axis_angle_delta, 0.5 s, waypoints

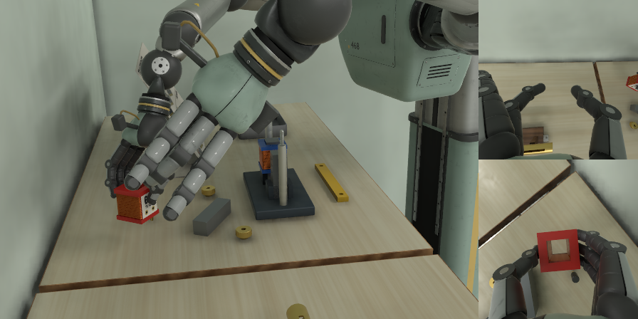R 714 139 97, 35 28 -89, 65 -76 1, 48, tips 0 -33 144, 23 33 147, 0 32 146, -23 32 146. L 753 543 295, 67 -26 -70, -36 -93 1, 41, tips 0 30 144, 23 -101 130, 0 -29 146, -23 -102 130. Base. Camera 880 1139 517, -33 -88 -34, -93 36 -5

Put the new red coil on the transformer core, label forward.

right position: -14.2 -1.2 13.8; rotation: -0.04 0.03 1.00 17.0; gripper: 3.3; thumb: 0.0 2.6 -0.8; index: 0.0 -1.6 -0.3; middle: 0.0 -1.5 -0.3; ring: 0.0 -1.5 -0.3
left position: 0.0 0.0 0.0; gripper: 4.3; thumb: 0.0 0.0 0.0; index: 0.0 -0.1 -0.1; middle: 0.0 -0.1 0.0; ring: 0.0 0.0 0.0
base: 0.0 0.0 0.0
